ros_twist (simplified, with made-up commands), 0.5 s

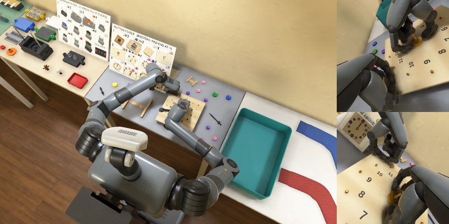R 523 51 41, 0 0 -100, 99 13 0, 19, tips 15 22 107, 26 69 108, 6 45 63, -14 43 56. L 603 148 39, 0 0 -100, -33 94 -1, 0, tips 18 -38 106, 25 -55 107, 6 -44 69, -13 -41 62. Base. Camera -41 -221 1283, 38 24 -89, 48 -88 -4

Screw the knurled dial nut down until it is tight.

right_twist: {linear: {x: 0.004, y: 0.009, z: 0.000}, angular: {x: -0.01, y: 0.01, z: 1.96}}
right_gripper: {position: 0.018}
right_thumb: {thumb_x: 0.002, thumb_y: 0.003, thumb_z: -0.001}
right_index: {index_x: 0.000, index_y: 0.000, index_z: 0.000}
right_middle: {middle_x: 0.000, middle_y: -0.001, middle_z: 0.007}
right_ring: {ring_x: 0.000, ring_y: -0.002, ring_z: 0.007}
left_twist: {linear: {x: 0.000, y: 0.000, z: 0.000}, angular: {x: 0.00, y: 0.00, z: 0.00}}
left_gripper: {position: 0.000}
left_thumb: {thumb_x: 0.001, thumb_y: 0.002, thumb_z: 0.000}
left_index: {index_x: 0.000, index_y: -0.002, index_z: 0.001}
left_middle: {middle_x: 0.000, middle_y: 0.000, middle_z: 0.004}
left_ring: {ring_x: 0.000, ring_y: 0.001, ring_z: 0.004}
cmd_vel: {linear: {x: 0.000, y: 0.000}, angular: {z: 0.000}}
